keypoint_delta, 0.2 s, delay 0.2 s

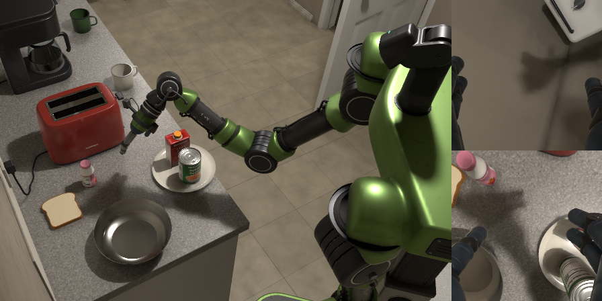R -220 1113 1008, -34 93 15, 52 5 85, 88, tips 0 -53 145, 12 52 147, -12 52 147. L 45 1306 307, -40 88 -26, 90 33 -28, 126, tips 0 75 145, 12 -74 147, -12 -74 147. Camera 2216, 4 75 66, 100 -6 0

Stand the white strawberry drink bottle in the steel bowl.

R453543469488488497450483504t500502500i500498500m500498500 L500500500500500500500500500
